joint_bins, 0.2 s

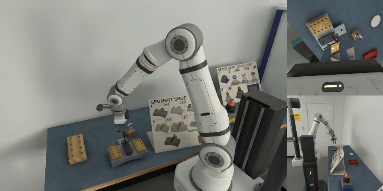R joints 56 18 121 -24 36 -13, 270 -411 198, -13 -24 -96, -40 -88 27, 22. Torso joints 588. Base. Camera 543 343 806, -41 -78 -47, -88 47 0

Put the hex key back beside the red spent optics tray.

115 127 136 75 128 185 52 128 128 128 128
